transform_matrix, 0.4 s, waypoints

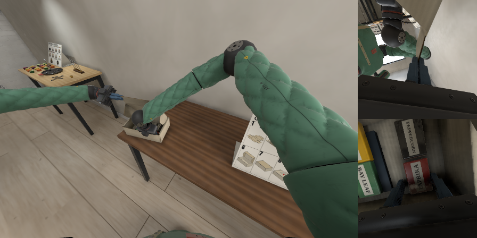R 664 181 22, 27 -11 -96, -28 -96 3, 58. L 732 332 268, -28 -96 0, 87 -25 42, 2. Base. Head 0 41. Camera 148 7 629, 74 0 -67, 0 -100 0
right matrix: 0.923 -0.278 0.268 0.664 -0.258 -0.960 -0.107 0.181 0.287 0.030 -0.958 0.022; gripper: 0.058
left matrix: 0.404 0.871 -0.279 0.732 -0.118 -0.253 -0.960 0.332 -0.907 0.421 0.000 0.268; gripper: 0.002
base: 0.000 0.000 0.000
head: 0.000 0.721

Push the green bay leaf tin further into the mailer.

right matrix: 0.921 -0.279 0.272 0.664 -0.260 -0.960 -0.104 0.180 0.290 0.025 -0.957 0.021; gripper: 0.052
left matrix: 0.416 0.866 -0.276 0.732 -0.123 -0.248 -0.961 0.332 -0.901 0.433 0.003 0.267; gripper: 0.003
head: 0.008 0.722
